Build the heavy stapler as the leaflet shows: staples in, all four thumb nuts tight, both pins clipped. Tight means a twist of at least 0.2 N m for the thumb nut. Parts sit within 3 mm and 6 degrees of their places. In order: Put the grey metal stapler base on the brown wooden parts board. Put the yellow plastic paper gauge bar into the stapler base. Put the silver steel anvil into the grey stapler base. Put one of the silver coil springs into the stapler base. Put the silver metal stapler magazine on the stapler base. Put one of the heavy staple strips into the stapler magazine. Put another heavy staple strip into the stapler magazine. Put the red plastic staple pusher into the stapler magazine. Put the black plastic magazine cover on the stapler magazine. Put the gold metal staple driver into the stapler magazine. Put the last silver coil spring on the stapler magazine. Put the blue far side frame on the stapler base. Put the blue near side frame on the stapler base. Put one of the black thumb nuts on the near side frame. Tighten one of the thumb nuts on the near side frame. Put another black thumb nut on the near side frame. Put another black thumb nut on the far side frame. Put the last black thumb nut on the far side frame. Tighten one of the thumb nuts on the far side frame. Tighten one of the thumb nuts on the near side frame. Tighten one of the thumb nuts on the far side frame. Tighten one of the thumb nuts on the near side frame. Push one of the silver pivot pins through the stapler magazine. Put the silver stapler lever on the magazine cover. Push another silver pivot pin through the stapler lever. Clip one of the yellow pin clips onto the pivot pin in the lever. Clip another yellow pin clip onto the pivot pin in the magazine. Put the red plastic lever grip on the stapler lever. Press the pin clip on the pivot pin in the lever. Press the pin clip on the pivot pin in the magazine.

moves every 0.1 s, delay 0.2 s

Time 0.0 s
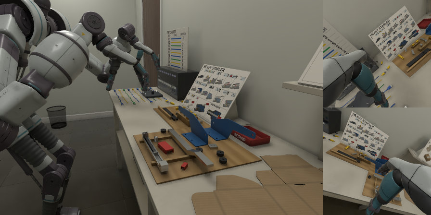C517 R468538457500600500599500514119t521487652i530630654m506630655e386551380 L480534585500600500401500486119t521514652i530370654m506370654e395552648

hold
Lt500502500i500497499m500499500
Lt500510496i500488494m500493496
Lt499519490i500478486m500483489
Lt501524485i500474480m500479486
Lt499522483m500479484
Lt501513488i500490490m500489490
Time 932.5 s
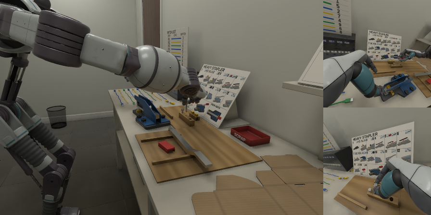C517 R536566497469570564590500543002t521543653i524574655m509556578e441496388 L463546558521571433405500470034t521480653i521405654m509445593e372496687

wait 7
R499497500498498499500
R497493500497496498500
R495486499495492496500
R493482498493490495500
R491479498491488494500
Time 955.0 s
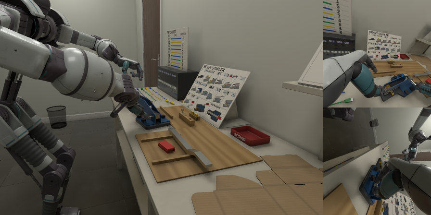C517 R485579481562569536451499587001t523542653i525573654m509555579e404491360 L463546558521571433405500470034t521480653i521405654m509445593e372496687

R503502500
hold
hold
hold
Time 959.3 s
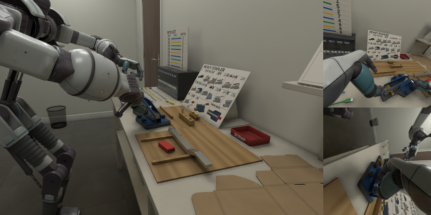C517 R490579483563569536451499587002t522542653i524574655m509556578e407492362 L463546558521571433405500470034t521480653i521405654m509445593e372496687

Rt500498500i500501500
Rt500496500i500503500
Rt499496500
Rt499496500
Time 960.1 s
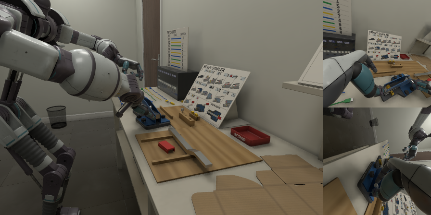C517 R490579483563569536451499587010t522537653i524578655m509555581e407492362 L463546558521571433405500470034t521480653i521405654m509445593e372496687

R499500499m500499504
R498500499m500500503
R495500497
R493500496m500501502
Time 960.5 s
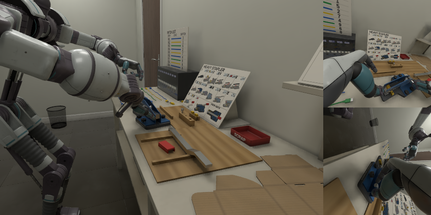C517 R489579483563569536451499587010t522536653i523579655m509553590e407492362 L463546558521571433405500470034t521480653i521405654m509445593e372496687

R492500495m500501502
R493499496
R495500497
R497500498
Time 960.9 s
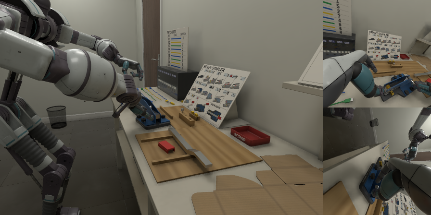C517 R487579481563569536451499587010t522536654i523579655m509554592e405492361 L463546558521571433405500470034t521480653i521405654m509445593e372496687

Re501497500
hold
hold
hold
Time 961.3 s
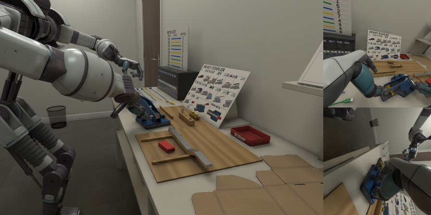C517 R486579480563569536451499587011t522536654i523579655m509554593e403491360 L463546558521571433405500470034t521480653i521405654m509445593e372496687

hold
Rt500505500i500497500
Rt500506500i501496500
Rt500506500i501496500
Rt500506500i501495500
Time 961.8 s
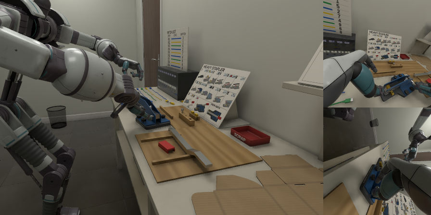C517 R486579480563569536451499587008t522538654i523578655m509554593e404490360 L463546558521571433405500470034t521480653i521405654m509445593e372496687

Rt500505499i500496500
Rt500505499i500496500
Rt499505500i500495500
hold
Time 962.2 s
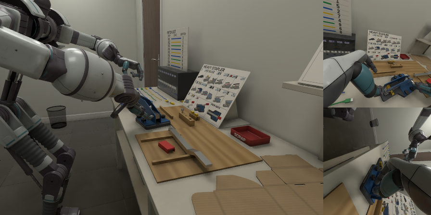C517 R486579480563569536451499587000t522545653i524573655m509555593e404490360 L463546558521571433405500470034t521480653i521405654m509445593e372496687

Rt500503500i501495500
Rt500502500i500496500
Rt501504499i501496499m500500499
Rt501509497i502491497m500500496
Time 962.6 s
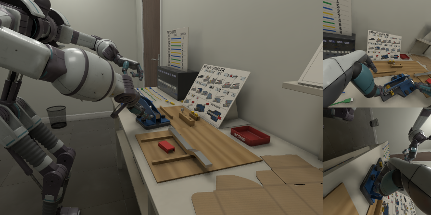C517 R486579480563569536451499587000t521549653i525568655m509555593e404490360 L463546558521571433405500470034t521480653i521405654m509445593e372496687

Rt501515495i502486495
Rt501515495m500500496
R501500501i502487495m500500496
R502500501m500500496
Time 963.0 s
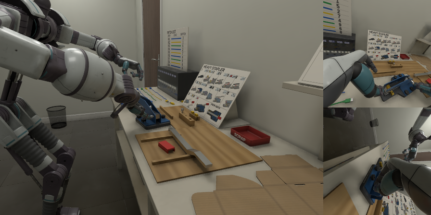C517 R486579480563569536451499587000t521551653i525566655m509555589e404490360 L463546558521571433405500470034t521480653i521405654m509445593e372496687

R502500501m500500496
R502500501i502487495m500500496
R503500501m500500496
R503500501m500500496
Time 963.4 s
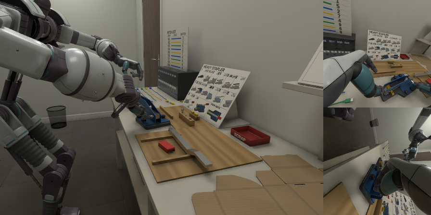C517 R486579481563569536451499587000t521551653i525566655m509555584e404491360 L463546558521571433405500470034t521480653i521405654m509445593e372496687

R502500501m500500497
R502500501m500501497
R502500502
R502501502m500501499
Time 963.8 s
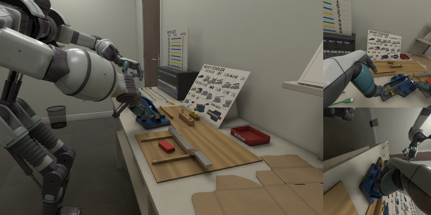C517 R487579481562569536451499587000t521551653i525566655m509555580e405491361 L463546558521571433405500470034t521480653i521405654m509445593e372496687

R502501502t502512496i502488496
R503500502t502513495i503487495
hold
Ri502486495
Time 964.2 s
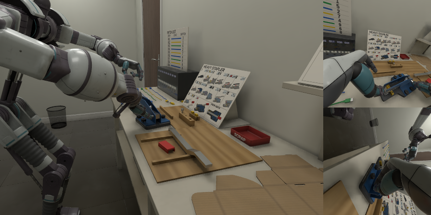C517 R487579481563569536451499587000t521551653i525566655m509556578e405491361 L463546558521571433405500470034t521480653i521405654m509445593e372496687

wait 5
R503501502
hold
hold
R504501502
R504500503
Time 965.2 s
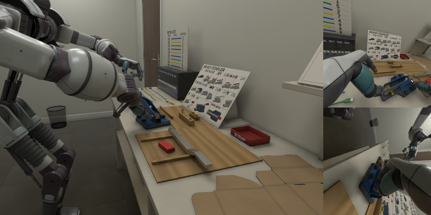C517 R488579481562569536451499587000t522551653i525565655m509556578e406491361 L463546558521571433405500470034t521480653i521405654m509445593e372496687

R505500503
hold
hold
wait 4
R504501503
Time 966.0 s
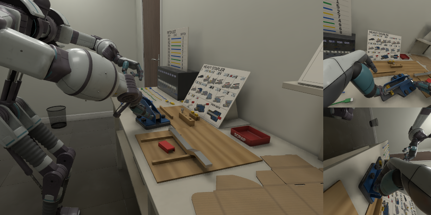C517 R488579481562570536451499587000t522551653i525565655m509556578e406491361 L463546558521571433405500470034t521480653i521405654m509445593e372496687

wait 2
R504502503
hold
R503502503
hold
R503502503
R503503503
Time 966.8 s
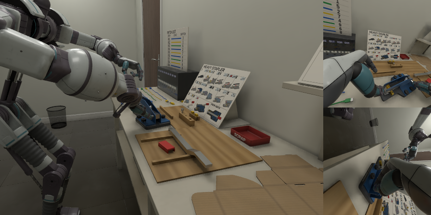C517 R488579482563569536451499587000t522551653i525565655m509556578e406491361 L463546558521571433405500470034t521480653i521405654m509445593e372496687

hold
R503503504
R503502503
hold
hold
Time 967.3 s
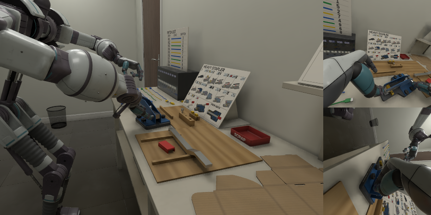C517 R487580482562569536451499587000t522551653i525565655m509556578e406491361 L463546558521571433405500470034t521480653i521405654m509445593e372496687

R503501503
hold
hold
R503501503
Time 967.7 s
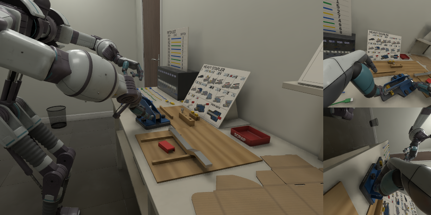C517 R487580482562569536451499587000t522551653i525565655m509556578e406492361 L463546558521571433405500470034t521480653i521405654m509445593e372496687

hold
hold
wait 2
R503500502t501511496i502490495m500500501
R502500501t500501499i500500499m500499506
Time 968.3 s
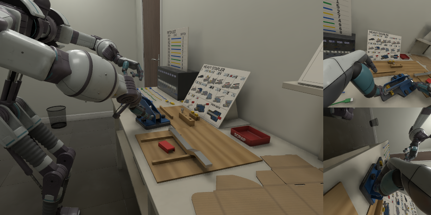C517 R487580482562569536451499587000t522551653i525565655m509556578e406492361 L463546558521571433405500470034t521480653i521405654m509445593e372496687

R502499500t499489500i498512500m500501509
R501499500t499485501i498514501m500499512
R500498499t499483501m500499509
R499498498t498486501
